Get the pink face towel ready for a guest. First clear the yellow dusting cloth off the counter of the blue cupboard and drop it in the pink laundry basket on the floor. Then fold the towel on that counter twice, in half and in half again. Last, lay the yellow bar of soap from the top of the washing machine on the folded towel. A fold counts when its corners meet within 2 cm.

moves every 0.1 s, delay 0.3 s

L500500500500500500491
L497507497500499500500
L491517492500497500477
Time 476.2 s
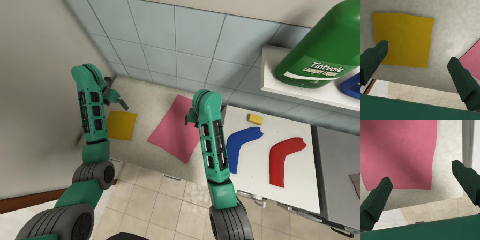C569 R520657304500600500596500474104e535618214 L407662335500600500596500474104e421624245

L485529485500494500500
L480538480500493500463
L478542479500492500500
L477544479500492500465
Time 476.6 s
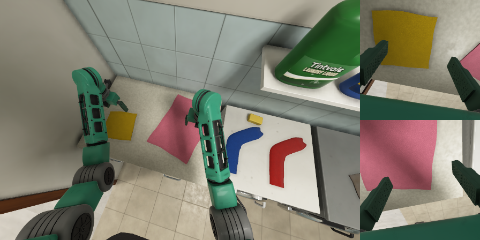C569 R520657305500600500596500474104e535618214 L404668332500600500598500478102e421627242

L481537482500493500500
L485529485501495501500
L491517491501496501500
L496508496
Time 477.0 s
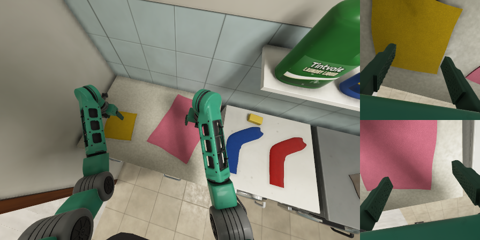C569 R520657304500600500596500474104e535618214 L395685323501600499599499489068e420631233

hold
hold
hold
L501514500500501500500
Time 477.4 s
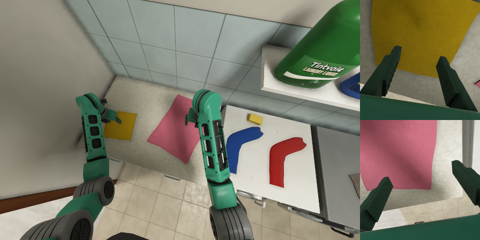C569 R520657305500600500596500474104e535618214 L393690321500600500600500492060e420632230

L502529501
L502538500500501500500
L502536501500501500500
L501531500500501500500
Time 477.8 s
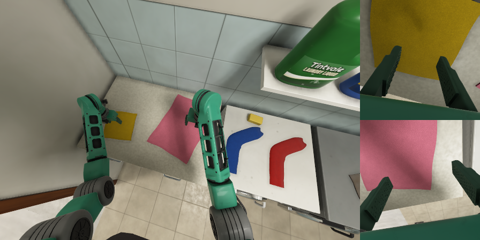C569 R520657304500600500596500474104e535618214 L393696321500600500600500491060e420632231

L500524500
L500513500
hold
L501505498500500500490
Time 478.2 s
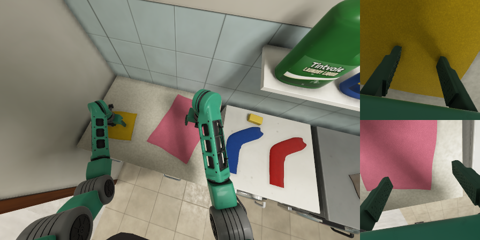C569 R520657304500600500596500474104e535618214 L394709321500600500600500490059e420632232

hold
hold
hold
hold
L500503498500500500497
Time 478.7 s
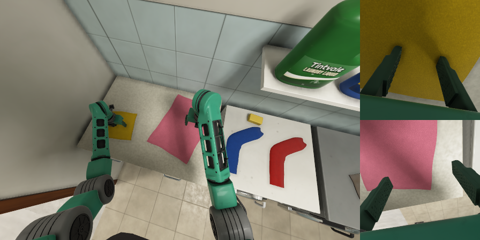C569 R520657305500600500596500474104e535618214 L394709322500600500600500490058e420632232

hold
hold
L500504498499500500490
hold
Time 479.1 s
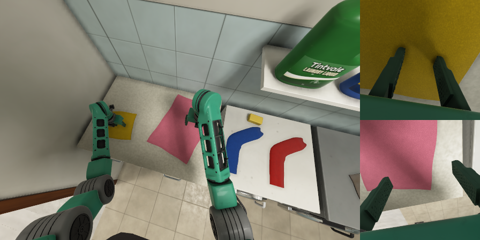C569 R520657305500600500596500474104e535618214 L394709322500600501600500490047e420632232

L501505498500500500490
L501505498500500500490
L501505498499500500490
L500505498499500500490
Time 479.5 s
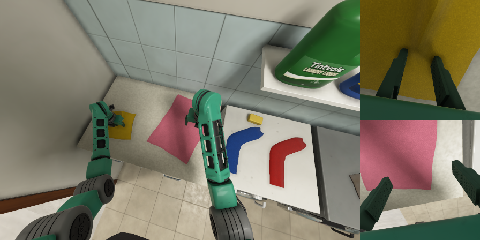C569 R520657305500600500596500474104e535618214 L393710322500600500600500490036e420632232

L500505498500500500490
L500506498500500500490
L500506498500500500491
L500507497499500500492
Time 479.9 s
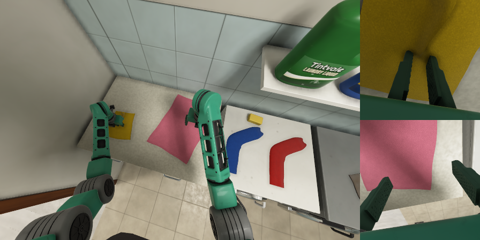C569 R520657305500600500596500474104e535618214 L394710322500600500600500490019e420632232

L500507497499500500492
L501507497499501500493
L501506497500501500494
L501506497500500500494
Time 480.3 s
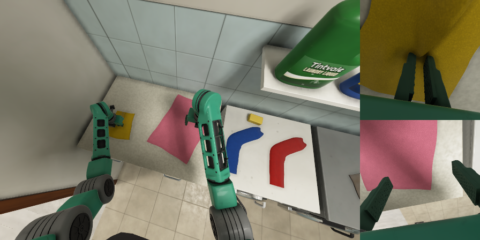C569 R520657305500600500596500474104e535618214 L393711322500600500600500491013e420632232

L501507497500500500494
hold
L501506496499500500500
hold
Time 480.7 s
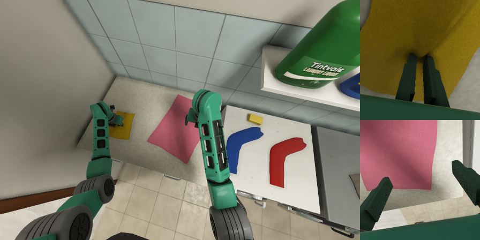C569 R520657305500600500596500474104e535618214 L393711322500600501600500490012e420632232

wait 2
L501492497
L501476497
L500458499
R500500500 L501447500
R503499495 L505444497
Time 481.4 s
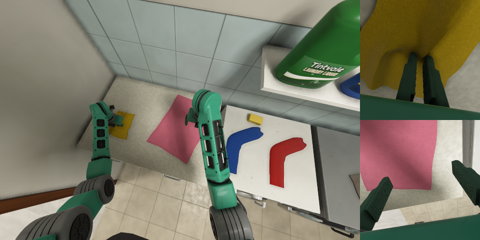C569 R520657304500600500596500474104e535618214 L394707321500600500600500490011e420633231

R507498488 L511447492499501500500
R513496477 L522454485499502500500
R518495468 L532461479499503500500
R522494460 L539471473499504500500
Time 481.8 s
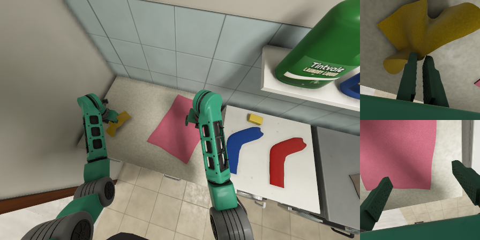C569 R521657302500600500596500474104e536618212 L396685320500600501599500490011e421632229

R524493456 L543480471499504500500
R525492454 L545486470499504499500
R526492452e507497454 L547489469500504499500e505500484
R526493452e505489452 L546491469500504500500e505503472
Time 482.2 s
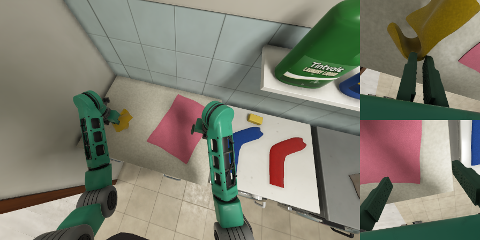C569 R530654287500600501596500474104e539621197 L410672310499600500599501485011e425633220

R526492452e503486452 L546491469500505500500e502501472
R526492453e500488454 L546492468500505499500e500499474
R525493455e499495474 L545492470500504499500e497498477
R521495462e496492465 L537493475500503500500e498500487
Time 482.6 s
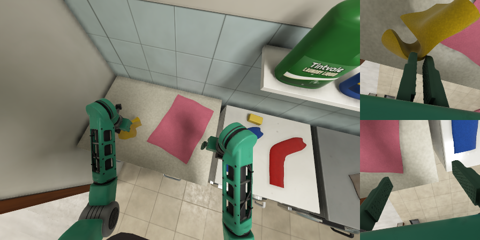C569 R540651267500600501596500474104e541619178 L429669298499600500598501479011e428635208

R515496472 L527494482499502500500
R508498485 L514497490
R503499496 L505499497500501499500
hold
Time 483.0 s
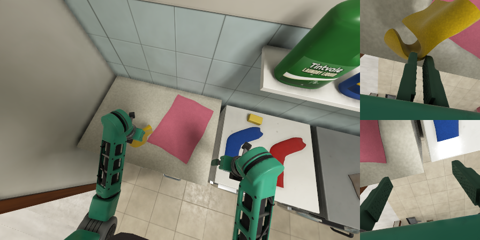C569 R549649252500600500596500474104e540616162 L445665288499600500597501474011e426635201

L500500500500500500500
hold
hold
hold
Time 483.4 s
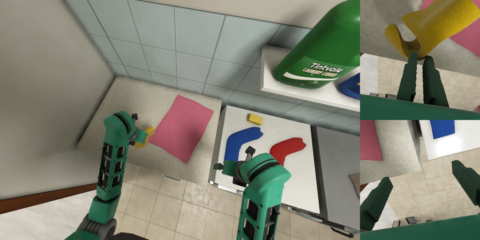C569 R550648250500600500596500474104e540616161 L446665287500600500596500474011e426635200

hold
hold
hold
hold
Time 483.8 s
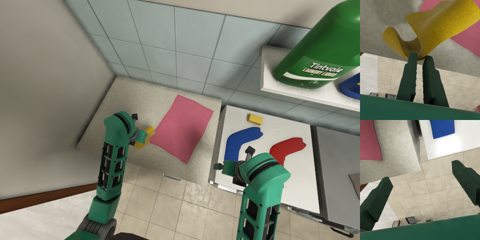C569 R550648251500600500596500474104e540616161 L446665287500600500596500474011e426635200

B500498496
B500494491
B499490484
B499486478
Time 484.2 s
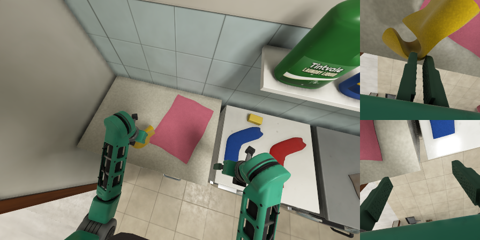C569 R550648251500600500596500474104e540616161 L446665287500600500596500474011e426635200

B499482472
B498479466
B498475460
B498472455
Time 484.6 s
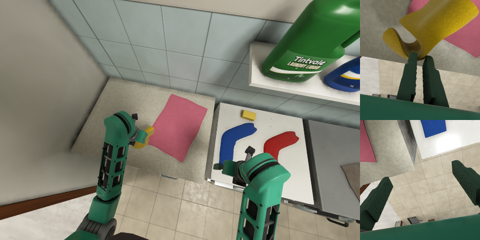C569 R550648251500600500596500474104e540616161 L446665287500600500596500474011e426635200

B497469450
B496466445
B496462440
B496460437
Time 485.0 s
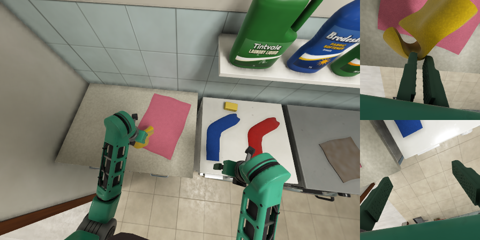C569 R550648251500600500596500474104e540616161 L446665287500600500596500474011e426635200

B495458432
B495455427
B495453425
B494452423
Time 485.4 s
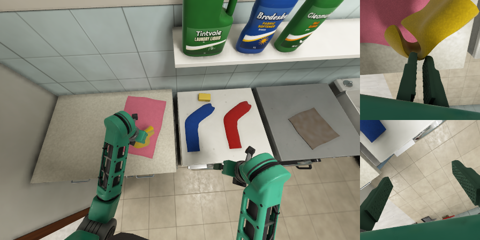C569 R550648251500600500596500474104e540616161 L446665287500600500596500474011e426635200

B494451421
B494449419
B493448416
B493447415
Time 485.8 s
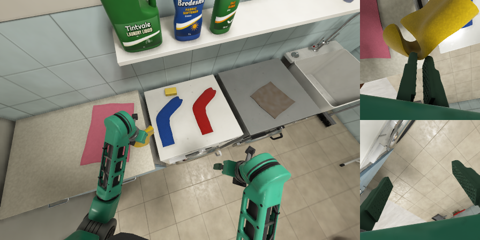C569 R550648251500600500596500474104e540616161 L446665287500600500596500474011e426635200

B493447415
B493447415
L499500500500500500495 B493447415
L500500499 B494448416
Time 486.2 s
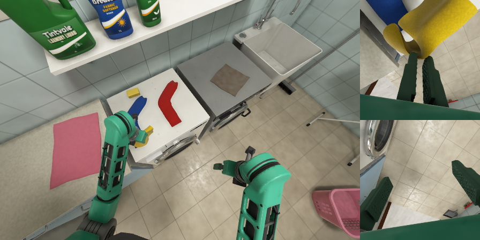C569 R550648251500600500596500474104e540616161 L446665287500600500596500474004e426635200

B494450419
B494451420
B494451421
B494453424
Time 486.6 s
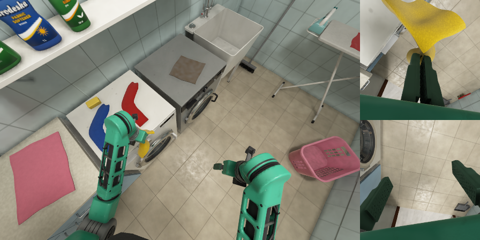C569 R550648251500600500596500474104e540616161 L446665287499600500596501474004e426635200

B495456429
B495457432
B496459435
B496463440
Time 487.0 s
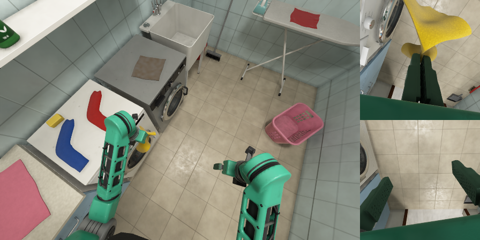C569 R550648251500600500596500474104e540616161 L446665287499600500596501474003e426635200

B497466444
B497469450
B498471455
B498475460
